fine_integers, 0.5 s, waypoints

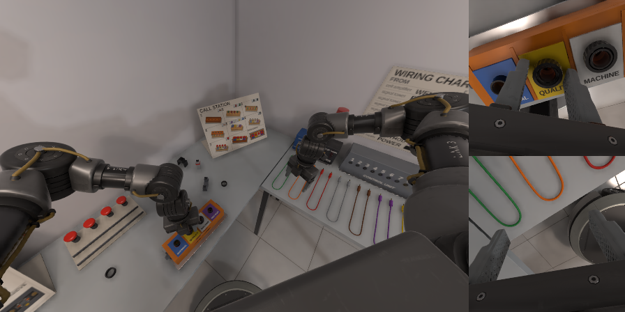R 451 -410 871, 0 0 -100, -97 -25 0, 89. L 397 78 827, 0 0 -100, 2 -100 0, 40. Base. Camera 128 -24 1458, 67 -20 -71, -29 -96 0
45149,-40997,87132,24852,-19157,-47,8950,39691,7804,82738,31389,315,-70,3983,0,0,0

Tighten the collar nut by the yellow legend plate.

45185,-40938,87148,24867,-19249,-29,8950,39697,7874,82635,26296,17085,4,3983,2,0,3
